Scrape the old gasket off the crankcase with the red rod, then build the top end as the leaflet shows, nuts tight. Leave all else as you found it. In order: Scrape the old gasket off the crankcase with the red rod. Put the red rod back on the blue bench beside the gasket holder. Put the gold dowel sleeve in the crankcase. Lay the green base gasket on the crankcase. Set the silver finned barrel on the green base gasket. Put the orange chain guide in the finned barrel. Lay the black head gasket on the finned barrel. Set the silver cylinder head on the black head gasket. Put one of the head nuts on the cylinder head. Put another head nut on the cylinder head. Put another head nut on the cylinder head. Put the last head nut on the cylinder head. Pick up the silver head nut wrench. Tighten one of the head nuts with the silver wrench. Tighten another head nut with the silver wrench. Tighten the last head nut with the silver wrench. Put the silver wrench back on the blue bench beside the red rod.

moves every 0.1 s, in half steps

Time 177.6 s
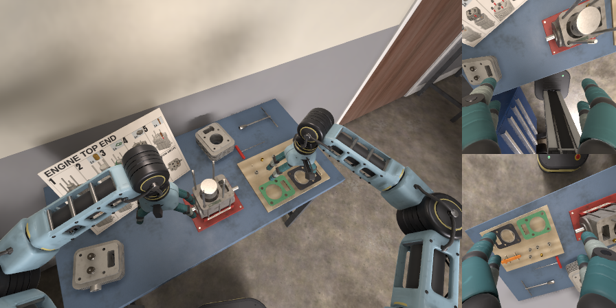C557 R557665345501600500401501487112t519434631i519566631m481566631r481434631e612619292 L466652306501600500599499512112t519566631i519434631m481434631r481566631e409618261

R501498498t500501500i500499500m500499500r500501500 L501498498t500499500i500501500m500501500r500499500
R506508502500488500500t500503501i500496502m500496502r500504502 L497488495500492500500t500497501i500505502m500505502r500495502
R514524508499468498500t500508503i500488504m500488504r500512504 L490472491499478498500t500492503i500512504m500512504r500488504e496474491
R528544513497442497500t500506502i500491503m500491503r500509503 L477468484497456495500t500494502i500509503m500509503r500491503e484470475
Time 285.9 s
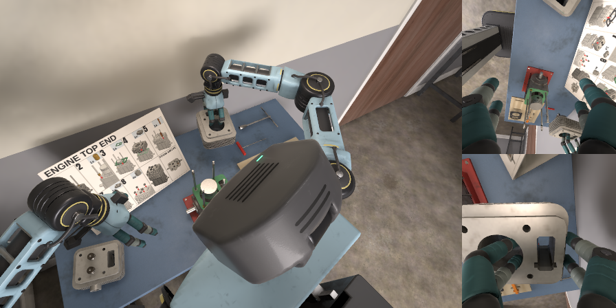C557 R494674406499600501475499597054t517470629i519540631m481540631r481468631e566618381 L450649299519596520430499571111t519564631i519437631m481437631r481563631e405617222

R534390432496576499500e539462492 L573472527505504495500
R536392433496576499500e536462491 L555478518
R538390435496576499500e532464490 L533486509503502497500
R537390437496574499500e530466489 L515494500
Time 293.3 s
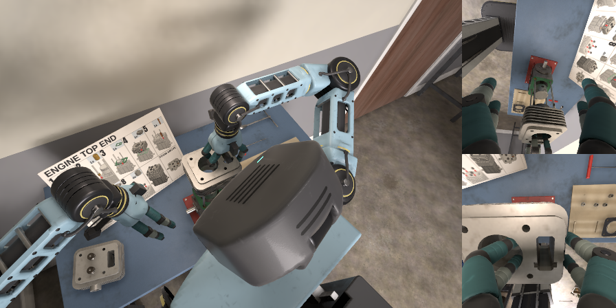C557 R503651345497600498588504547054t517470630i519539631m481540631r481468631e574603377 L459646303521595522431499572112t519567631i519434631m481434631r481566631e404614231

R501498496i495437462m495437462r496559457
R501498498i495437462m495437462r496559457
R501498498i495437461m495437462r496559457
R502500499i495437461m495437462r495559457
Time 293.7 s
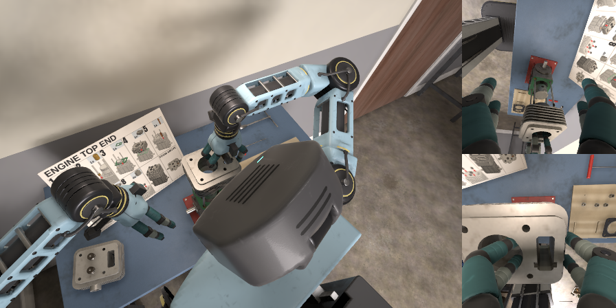C557 R502652345497600498588504547054t517470630i519539631m481540631r481468631e574603377 L459646303521595522431499572112t519567631i519434631m481434631r481566631e404614231

R502502499i495437461m495437462r495559457
R503502497i495437462m495437462r495559457
R503502497i495437461m495437462r495559457
R503500497i495437461m495437462r495559457
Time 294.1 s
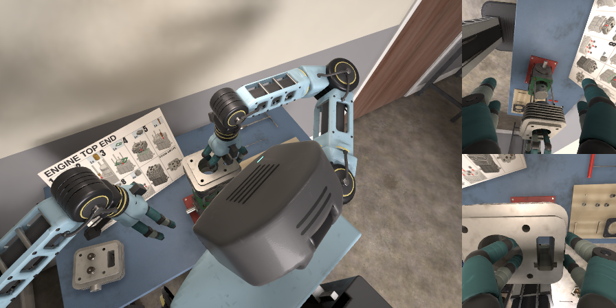C557 R503654345497600498588503547054t517470630i519539631m481540631r481468631e574604377 L459646303521595522431499572112t519567631i519434631m481434631r481566631e404614231

R503498497i495437461m495437462r495559457
Ri495437461m495437462r495559457
Ri495437461m495437462r495559457
Ri495437461m495437462r495559457
Ri495437461m495437462r495559457
Ri495437461m495437462r495559457
Ri495437461m495437462r495559457
Ri495437461m495437462r495559457
Ri495437461m495437462r495559457
Ri495437461m495437462r495559457
Ri495437461m495437462r495559457
Ri495437461m495437462r495559457
Ri495437461m495437462r495559457
Ri495437461m495437462r495559457
R503494497i495437461m495437462r495559457
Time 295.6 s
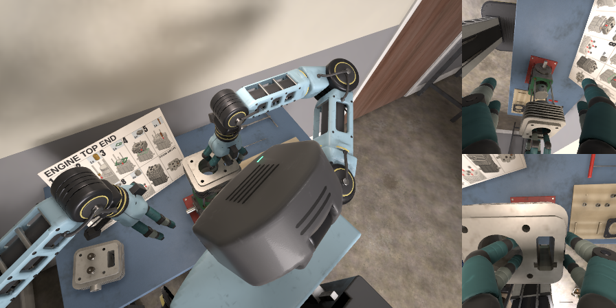C557 R503655345497600498588504547054t517470630i519539631m481540631r481468631e574604377 L459646303521595522431499572112t519567631i519434631m481434631r481566631e404614231

R501512496i495438461m494437462r495559457
R501532496i495438461m494437462r495559457
R501546496499500502500i495438461m494437462r495559457
R503546497i494438461m494437462r495559457
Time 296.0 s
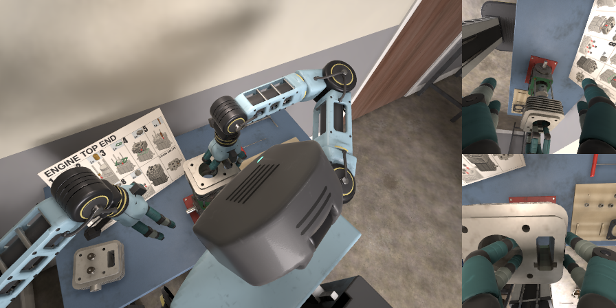C557 R503660345497600499588503547054t517470630i519539631m481540631r481468631e574606378 L459646303521595522431499572112t519567631i519434631m481434631r481566631e404614231

R503536497i494438462m494437462r495559457
R503524497i494438462m494437462r495559457
R503520497i494438462m494437462r495559457
R503520497i494438461m494437462r495559457
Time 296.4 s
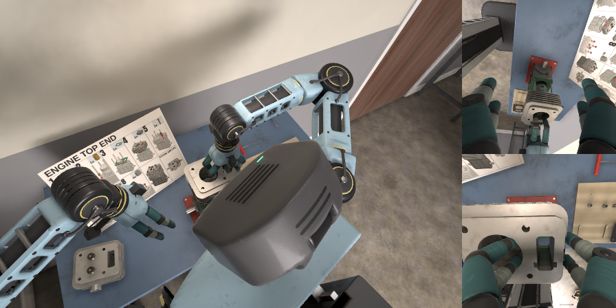C557 R503667345497600499588503547054t517469630i519539631m481540631r481468631e573609379 L459646303521595522431499572112t519567631i519434631m481434631r481566631e404614231

R502524499i494438461m494437462r495559457e498508499
R502528499i494438461m494437462r495559457e496510501
R502520499i494438462m494437462r495559457e496508499
Ri494438462m494437462r495559457e501504498
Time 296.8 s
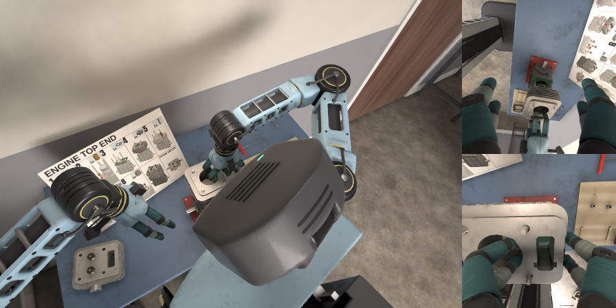C557 R503672345497600499588503547054t517469630i519539631m481540631r481468631e573610379 L459646303521595522431499572112t519567631i519434631m481434631r481566631e404613231

R503498497i494438461m494437462r495559457
Ri494438461m494437462r495559457
Ri494438461m494437462r495559457
Ri494438461m494437462r495559457
R503496497i494438461m494437462r495559457
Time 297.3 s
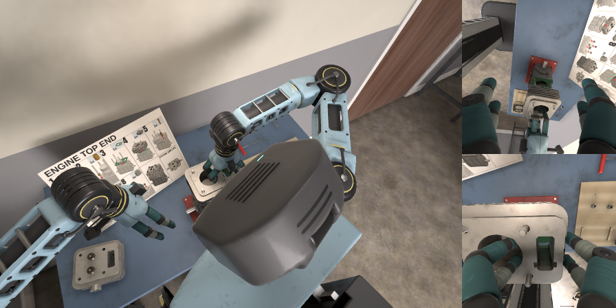C557 R503672345497600499588503547054t517469630i519539631m481540631r481468631e573611379 L459646303521595522431499572112t519567631i519434631m481434631r481566631e404613231

R503506497i494438461m494437462r495559457
R503518497i494438461m494437461r495559457
R502528499i494438461m494437461r495559457
R502534499i494438462m494437462r495559458
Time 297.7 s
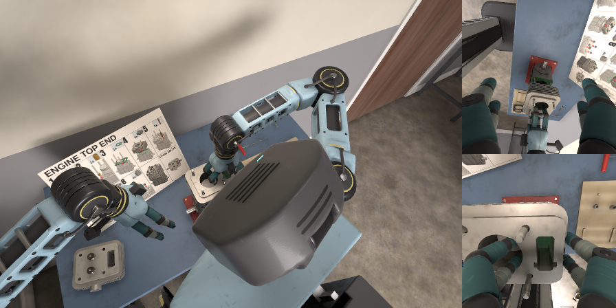C557 R503676345497600499588503547054t517469630i519539631m481540631r481468631e573612380 L459646303521595522431499572112t519567631i519434631m481434631r481566631e404613231

R503534497i494438461m494437462r495559457
R503528497i494438461m494437461r495559457
R503514497i494438461m494437461r495559457
Ri494438461m494437461r495559457
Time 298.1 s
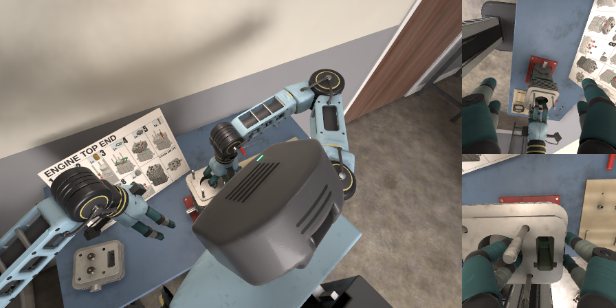C557 R503682345497600499588503547054t516469630i519539631m481540631r481468631e572615380 L459646303521595522431499572112t519567631i519434631m481434631r481566631e404613231

Ri494438461m494437461r495559457
Ri494438461m494437461r495559457
Ri494438461m494437461r495559457
Rt503539482i494439464m494439465r494558460
Rt503534487i493445473m493444473r493553469
R501494498t503529491i492452480m492451481r492547477
Rt503523494i491460487m491460487r492539484
Rt503517497i494469493m492469493r491531490
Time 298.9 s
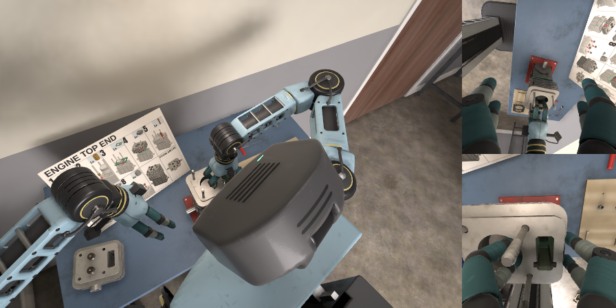C557 R503683345497600499588503547055t516468630i519539631m481540631r481467631e572615380 L459646303521595522431499572112t519567631i519434631m481434631r481566631e404613231

Rt503511498i495480497m494479497r492521494
Rt503509499i496484498m495484498r493517496
Rt503508499i496487499m496487499r494516497
Rt502507499i497489499m496488499r494514497
Ri497490499m496489499r495513497
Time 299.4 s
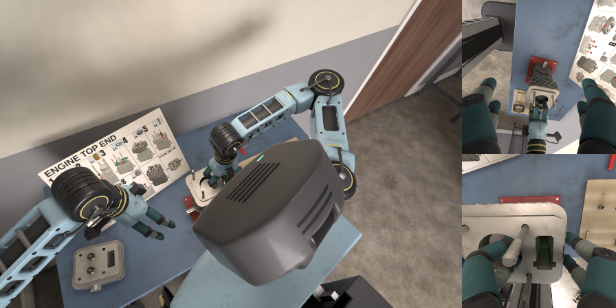C557 R502682345497600499588504547057t517467631i519540631m481541631r481465631e571615380 L459646303521595522431499572112t519567631i519434631m481434631r481566631e404613231

Rt502506499i497490500m497490500r495513498
Ri497491500m497491500r495512498
Ri497491500m497491500r496512498
R502498499501500498500t501503500i499495500m498495500r498506499
Rt499500500i500499500m500499500r500501500
Rt500498500i500502500m500502500r500498500
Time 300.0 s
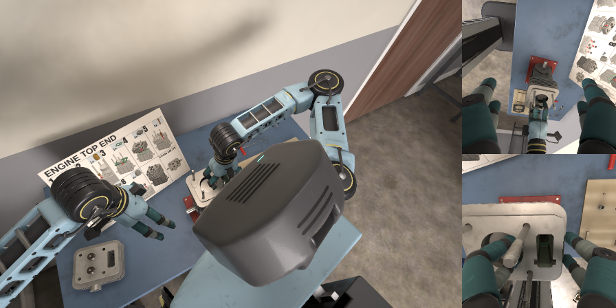C557 R502683345497600499588503547058t518466631i519541631m481541631r481465631e571615380 L459646303521595522431499572112t519567631i519434631m481434631r481566631e404613231

Rt500495500i500504500m500504500r500495500
Rt501494500i500501500m500501500
Ri500498500m500498500
Rt501495500i500501500m500499500r500495500
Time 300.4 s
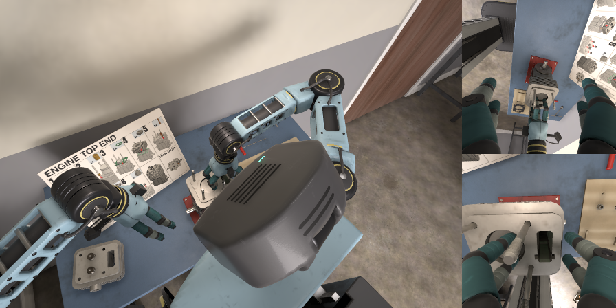C557 R503682345497600499588503547065t518461631i519542631m481543631r481461631e571615380 L459646303521595522431499572112t519567631i519434631m481434631r481566631e404613231

Ri500501500m500501500
Rm500501500
hold
Rt500496500i500503500m500503500r500496500
hold
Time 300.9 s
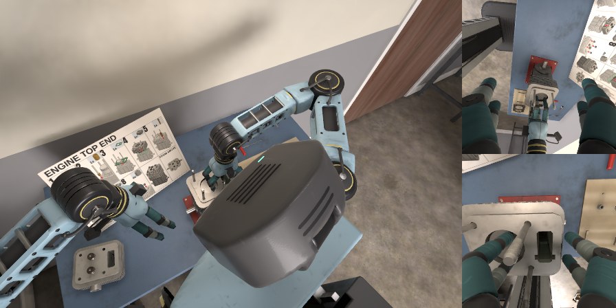C557 R503682345497600499588503547070t518457631i519543631m481543631r481457631e571615380 L459646303521595522431499572112t519567631i519434631m481434631r481566631e404613231

Ri500503500m500503500
hold
R502484499
R501454498
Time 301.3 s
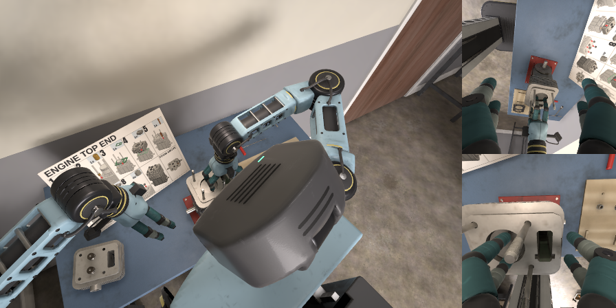C557 R503681345497600499588503547075t518454631i519546631m481545631r481454631e571615380 L459646303521595522431499572112t519567631i519434631m481434631r481566631e404613231

R501422498
R500398500e509456490
R500394500
R499398498
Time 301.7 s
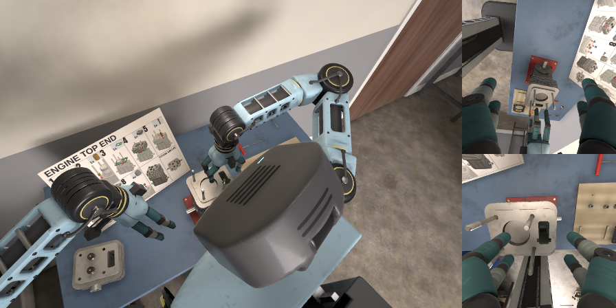C557 R502666345497600499588503547076t518454631i519546631m481546631r481454631e573609379 L459646303521595522431499572112t519567631i519434631m481434631r481566631e404614231

R499418496
R501450496
hold
hold
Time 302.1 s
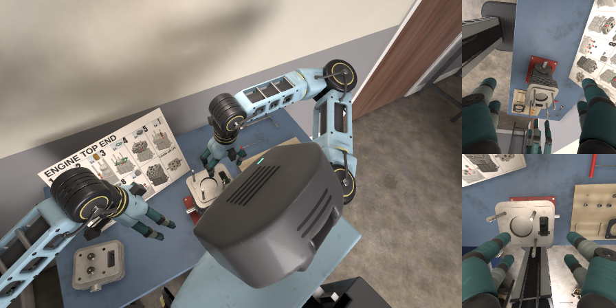C557 R502657345497600499588503547076t518454631i519546631m481546631r481454631e573605378 L459646303521595522431499572112t519567631i519434631m481434631r481566631e404614231

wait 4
R500500500
hold
hold
hold
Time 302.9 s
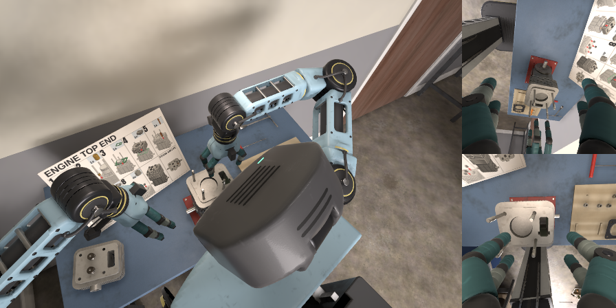C557 R502657345497600499588503547076t518454631i519546631m481546631r481454631e573605378 L459646303521595522431499572112t519567631i519434631m481434631r481566631e404614231

hold
B497498496
B487493484
B473487467
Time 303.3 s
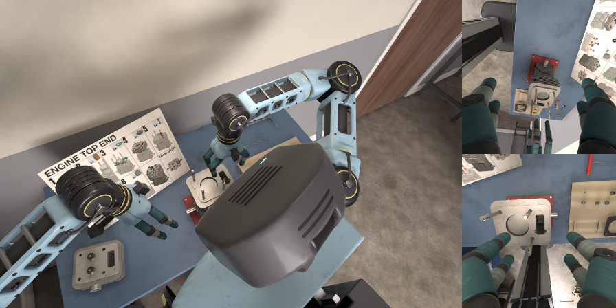C557 R507658345498600499589502545076t518454631i519546631m481546631r481454631e577605376 L462646304523595521433500575112t519567631i519434631m481434631r481566631e406614232

B461482454
B455479448
B458480450
B468485461
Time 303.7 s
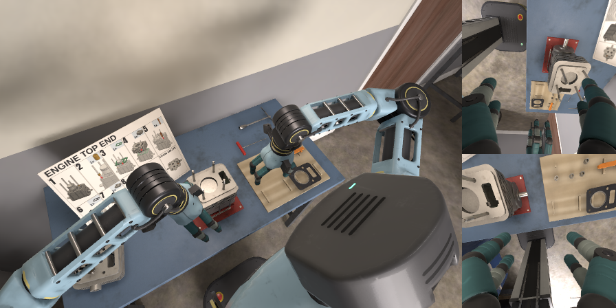C557 R537657338497600499595503532076t518454631i519546631m481546631r481454631e611605359 L488645303524595518444498583112t519567631i519434631m481434631r481566631e421614242

B482492478
hold
hold
hold
